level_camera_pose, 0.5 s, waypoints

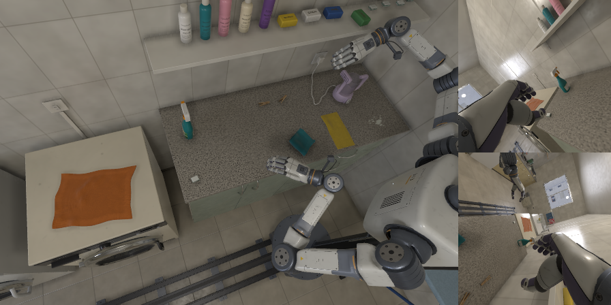R 549 724 789, -47 86 22, -68 -19 -71, 68, tips 15 5 124, 21 89 125, 4 89 125, -12 89 121, -28 90 109. L 290 907 370, -50 83 24, 75 56 -36, 40, tips 25 -38 125, 21 -93 125, 4 -93 126, -12 -94 122, -28 -95 107. Base. Camera 1196, 9 90 42, 100 -10 0
R637681447453586522432481429068t500500500i500500500m500500500r500500500l500500500 L572727343450583524575556464040t500500500i500500500m500500500r500500500l500500500 B500500500

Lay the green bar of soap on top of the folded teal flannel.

R661658476457572555418494443068l500502499
